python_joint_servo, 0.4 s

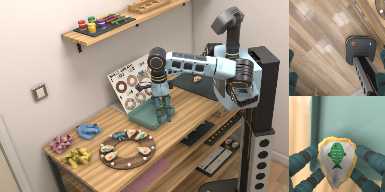R joints 6 50 -13 116 52 -104 67, 390 -320 113, -1 -1 -100, 78 -62 0, 46, tips 19 -30 131, 19 32 131, -19 25 130, -19 -25 130. L joints -17 141 28 76 -43 102 -78, 452 356 524, 0 0 -100, 0 -100 0, 112, tips 19 66 131, 19 -66 131, -19 -66 131, -19 66 131. Torso joints 771. Base. Camera 545 1399 1242, -3 -85 -53, -99 9 -10
right.servo_j([0.110, 0.881, -0.231, 2.032, 0.907, -1.809, 1.177])
right.gripper.move(0.046)
right.move_thumb(0.019, -0.030, 0.131)
right.move_index(0.019, 0.032, 0.131)
right.move_middle(-0.019, 0.025, 0.130)
right.move_ring(-0.019, -0.025, 0.130)
left.servo_j([-0.297, 2.457, 0.494, 1.329, -0.757, 1.777, -1.360])
left.gripper.move(0.112)
left.move_thumb(0.019, 0.066, 0.131)
left.move_index(0.019, -0.066, 0.131)
left.move_middle(-0.019, -0.066, 0.131)
left.move_ring(-0.019, 0.066, 0.131)
torso.move(0.771)
base.move(0.000, 0.000, 0.000)

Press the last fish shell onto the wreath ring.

right.servo_j([0.496, 0.639, -0.605, 1.839, 0.818, -1.856, 1.001])
right.gripper.move(0.031)
right.move_thumb(0.019, -0.023, 0.130)
right.move_index(0.019, 0.021, 0.129)
right.move_middle(-0.019, 0.020, 0.129)
right.move_ring(-0.019, -0.020, 0.130)
left.servo_j([-0.296, 2.454, 0.493, 1.333, -0.757, 1.776, -1.359])
